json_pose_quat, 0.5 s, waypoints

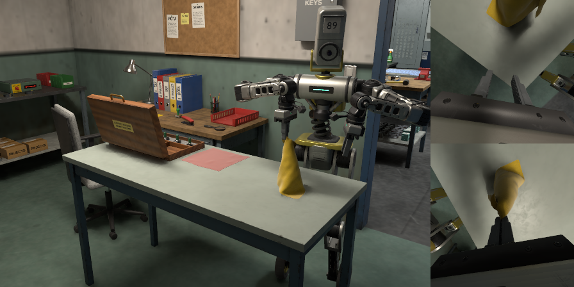R 468 -57 220, 0 0 -100, 98 -20 0, 2. L 452 189 187, 2 -19 -98, -96 -28 3, 40. Base. Camera 1953 413 680, -84 -45 -30, -47 88 -1
{"right": {"position": [0.468, -0.057, 0.220], "rotation": [0.000, -0.775, -0.631, 0.003], "gripper": 0.002}, "left": {"position": [0.452, 0.189, 0.187], "rotation": [0.069, 0.798, -0.595, 0.065], "gripper": 0.040}, "base": [0.000, 0.000, 0.000]}

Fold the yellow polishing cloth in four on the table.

{"right": {"position": [0.460, -0.061, 0.279], "rotation": [0.001, -0.775, -0.632, 0.003], "gripper": 0.001}, "left": {"position": [0.453, 0.170, 0.189], "rotation": [0.112, 0.752, -0.641, 0.105]}}
